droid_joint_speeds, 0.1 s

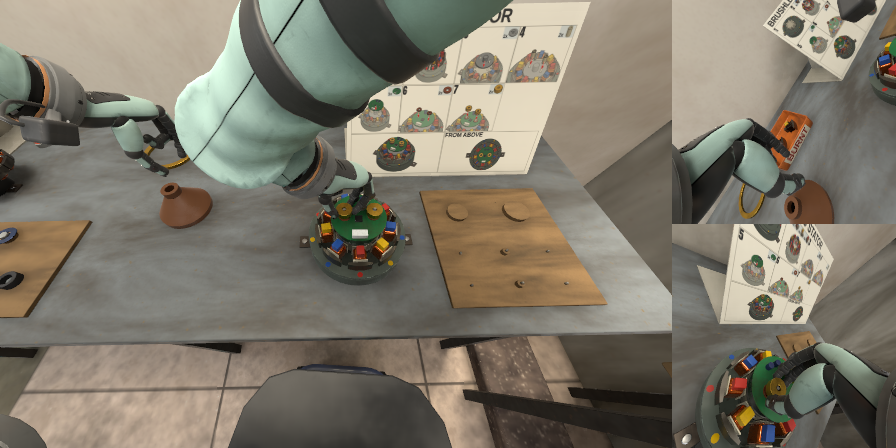R joints 163 18 -121 103 154 -90 173, 426 10 948, 0 1 -100, 48 -88 0, 18, tips 12 23 104, 21 54 105, 5 54 105. L joints 122 106 -87 131 112 -74 61, 466 273 1001, 0 0 -100, -96 26 0, 16, tips 13 -19 104, 13 -59 105, 6 -36 62. Torso joints 138. Base. Head 3 41. Camera 215 7 1230, 54 4 -84, 6 -100 -1

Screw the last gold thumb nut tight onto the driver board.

[-0.01, 0.00, 0.01, 0.00, 0.00, -0.01, 0.01, 0.96, -0.010, -0.079, 0.020, 0.010, 0.040, 0.000, 0.000, 0.031, 0.010, 0.00, 0.00, 0.00, 0.00, 0.00, 0.00, 0.00, 0.80, 0.000, 0.000, 0.000, 0.000, 0.000, 0.000, 0.000, 0.000, 0.000, 0.000, 0.000, 0.000, 0.00, 0.00, 0.00]
